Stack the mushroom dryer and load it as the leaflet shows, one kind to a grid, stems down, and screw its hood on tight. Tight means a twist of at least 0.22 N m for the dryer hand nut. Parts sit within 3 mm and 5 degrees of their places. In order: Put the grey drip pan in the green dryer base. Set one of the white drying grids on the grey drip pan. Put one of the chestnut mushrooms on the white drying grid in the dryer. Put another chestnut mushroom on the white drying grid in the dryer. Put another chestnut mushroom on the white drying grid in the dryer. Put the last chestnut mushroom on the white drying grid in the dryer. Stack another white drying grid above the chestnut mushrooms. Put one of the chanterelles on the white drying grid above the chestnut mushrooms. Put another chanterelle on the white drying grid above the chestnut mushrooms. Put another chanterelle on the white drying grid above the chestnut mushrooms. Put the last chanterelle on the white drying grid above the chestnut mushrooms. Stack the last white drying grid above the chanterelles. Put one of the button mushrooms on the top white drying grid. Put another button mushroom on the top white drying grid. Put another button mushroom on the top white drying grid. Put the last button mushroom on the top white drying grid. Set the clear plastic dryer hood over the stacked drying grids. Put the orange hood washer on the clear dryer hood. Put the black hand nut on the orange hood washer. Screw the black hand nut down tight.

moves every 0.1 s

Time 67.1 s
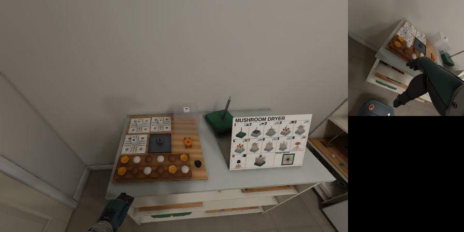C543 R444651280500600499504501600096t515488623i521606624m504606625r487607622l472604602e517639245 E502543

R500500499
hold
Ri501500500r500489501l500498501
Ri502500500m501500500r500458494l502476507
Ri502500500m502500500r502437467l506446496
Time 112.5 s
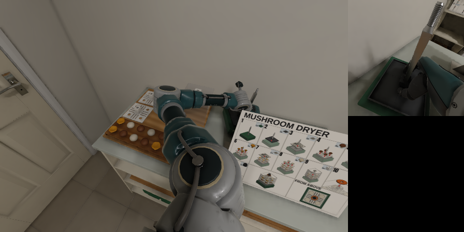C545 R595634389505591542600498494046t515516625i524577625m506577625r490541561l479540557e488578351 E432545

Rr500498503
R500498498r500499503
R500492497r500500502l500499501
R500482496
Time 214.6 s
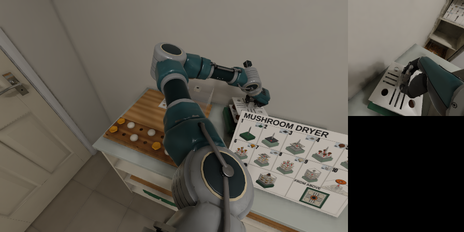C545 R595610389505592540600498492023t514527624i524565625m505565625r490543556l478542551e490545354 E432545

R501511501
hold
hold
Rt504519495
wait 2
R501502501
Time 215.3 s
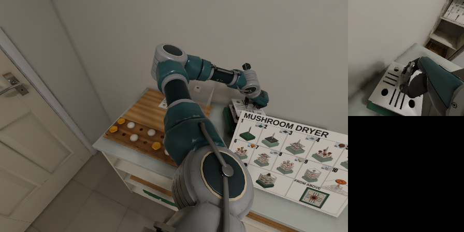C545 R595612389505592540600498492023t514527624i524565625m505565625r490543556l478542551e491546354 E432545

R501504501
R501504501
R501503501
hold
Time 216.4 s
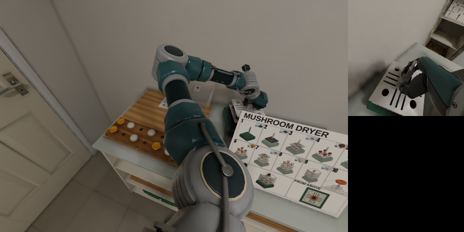C545 R595614390505592540600498492026t514524624i524565625m505565625r490543556l478542551e491546354 E432545

Rt500499500i500503500m500503500
Rt500498500i500503500m500503500
Rt501492500i500509500m500509500r500500503l500499503
Rt501492500i500509500m501509500r500499504
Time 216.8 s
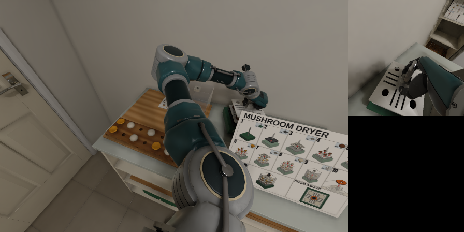C545 R595614389505592540600498492034t514521624i524570625m505570625r490542556l478542551e491546354 E432545

Rt501495500r500498507l501498506
Rm501503500l500499503
Rr500500503l500500503
Rr500500502l500500502
Rr500500502
Rr500500502
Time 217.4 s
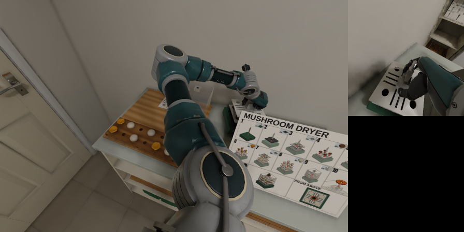C545 R595614389505592540600498492046t515516624i524577625m506577625r490541564l478540558e491546354 E432545

R500497497r500500502l501500501
R500492493
R499485487
R499476479l500499501
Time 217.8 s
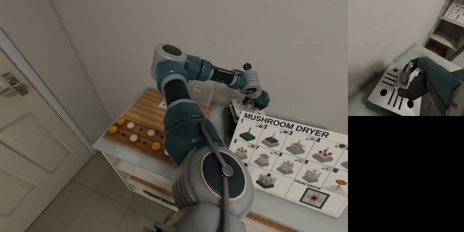C545 R595612388505591540600498492046t515516624i524577625m506577625r490541566l479540559e490545353 E432545

R499474478
R499480482
R499489490
hold
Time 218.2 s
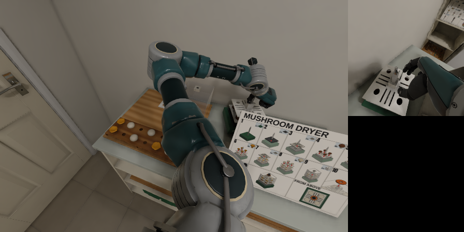C545 R595603381505591540600498492046t515516624i524577625m506577625r490541566l478539560e487544353 E432545

hold
hold
Rt500499500i499502500m500499500
Rt500494501i498509502m499489495
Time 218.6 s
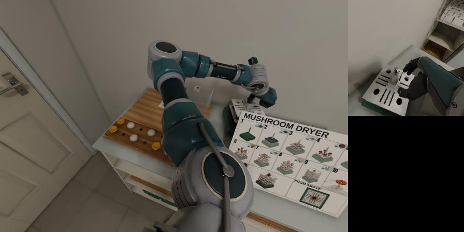C545 R595603381505592540600498492047t515516624i524578625m506576625r490541566l478539560e487543353 E432545

Rt500484501i495519501m499475480
Rt500477499i494520499m500469460
Rt500479498i494518497m501481462
Rm501492475
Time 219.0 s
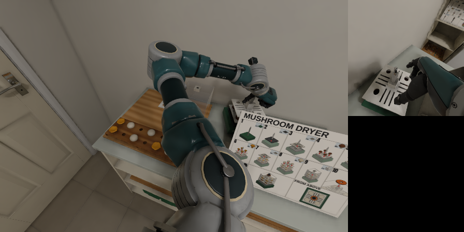C545 R595603381505592540600498492068t515491624i517603625m506544583r490541566l478539560e487543353 E432545

Rm501499489
Ri499501500m500499494
Rm500500496
Rm500500498
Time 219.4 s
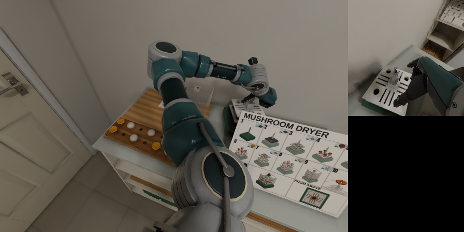C545 R595603381505592540600498492071t515488623i515604624m506543574r490541566l478539560e487543353 E432545

R498499499 B498500500
R496499500 B496500500
R494500501 B493500500
R493500502 B491501500
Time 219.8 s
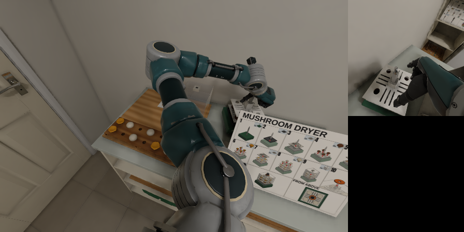C545 R593603381505592540600498492070t515488623i515604624m506543574r490541566l478539560e486543352 E432545

R491500503 B489501500
R490499504 B487501500
R488499504e493496497 B486500500
R487499505e491495496 B485501500
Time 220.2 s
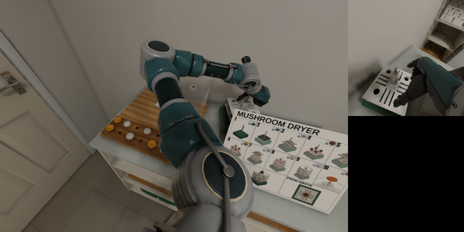C545 R588603384505592540600498492070t515488623i515604624m506543574r490541566l478539560e482542351 E432545

R486500505 B484501500
R485499506 B483501500
R486499505 B483501500
R486500506 B483501500
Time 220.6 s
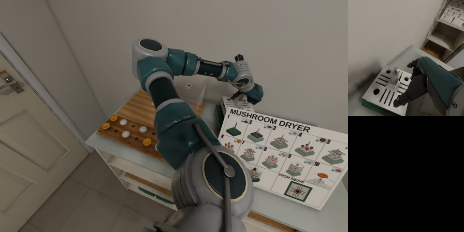C545 R583602386505591540600498492070t515488623i515604624m506543574r490541566l478539560e477541349 E432545

R486500505 B484501500
R486499505 B484500500
R487499504 B485500500
R488499505 B486501500
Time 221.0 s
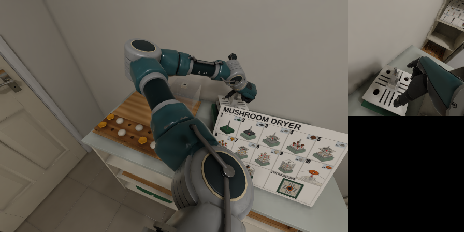C545 R576602389505591540600498492070t515488623i515604624m506543574r490541566l478539560e472541347 E432545

R490500504 B488501500
R490500503 B490501500
R492500502 B491500500
R495500501 B493500500
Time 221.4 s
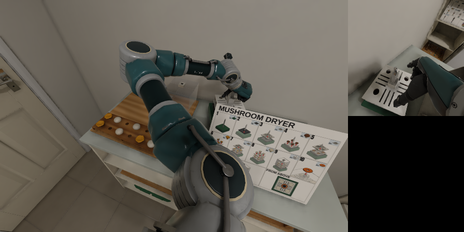C545 R573603391505592540600498492070t515488623i515604624m506543574r490541566l478539560e470541345 E432545

R497499500 B496500500
hold
R499499499
hold
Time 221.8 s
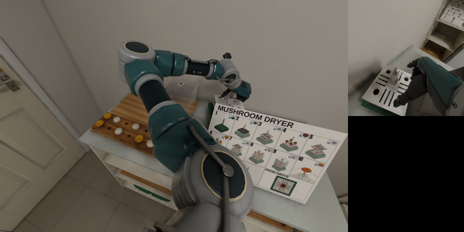C545 R572602391505592540600498492070t515488623i515604624m506543574r490541566l478539560e469541345 E432545

hold
hold
hold
hold
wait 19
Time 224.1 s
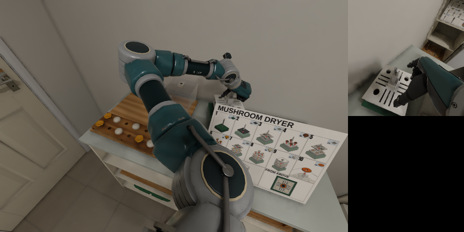C545 R572603391505592540600498492070t515488623i515604624m506543574r490541566l478539560e469541345 E432545

R500492500500498500500t500507501i500497501
R499483502500495499500t500512501i499492501
R498469506499490498500t500514500i499488501
R498458509499486497500t500512495i500491500
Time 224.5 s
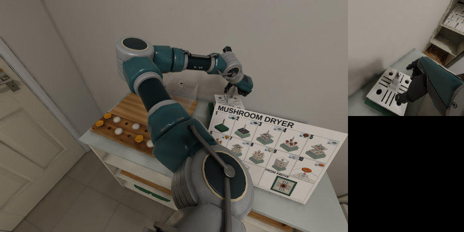C545 R571594393503592539600496502051t515502624i515592627m506543574r490541566l478539560e469539344 E432545

R500452511499483497500t500512489i500495498
R502454510499481496500t501511484i501494490
R504460507499480496500t500505491i501490484
R504468506499480496500t500502496i501492488
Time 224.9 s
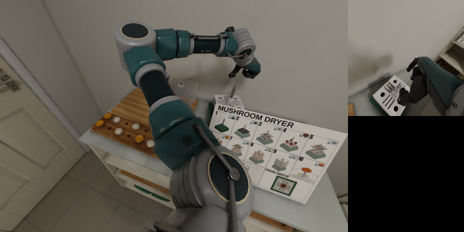C545 R572576398497593537595491528033t516514610i516580613m506543574r490541566l478539560e472531344 E432545

R502476504499481497500t500505497i500499503m500500499r500500499l500500499
R499483501499481496500t500501497i499501500m500501500r500499500l501500500e513485500
R496491499499481496500t499500500i500498497m500501500
R492496497499481496500t500504500i501491492m500500498r500500498l500501498
